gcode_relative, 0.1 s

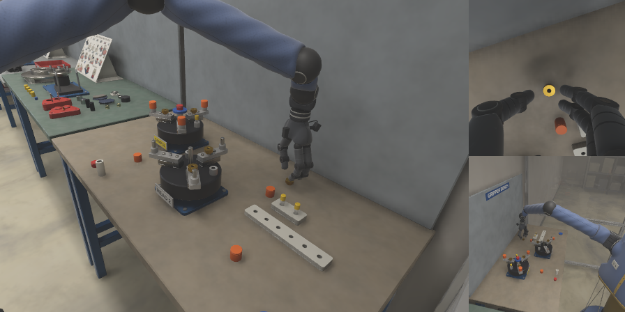R 696 -892 55, 0 0 -100, -74 -67 0, 46, tips 0 -35 177, 15 33 178, -15 33 178. Base. Camera -136 -968 540, 83 27 -48, 34 -94 5

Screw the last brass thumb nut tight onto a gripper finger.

G91 G1 X-0.4 Y-0.5 Z-1.7 A0.0 B0.0 C0.0 S41.1
M100 (thumb) 0.0 3.8 0.0
M100 (index) 0.0 -3.8 0.0
M100 (middle) 0.0 -4.8 -0.4
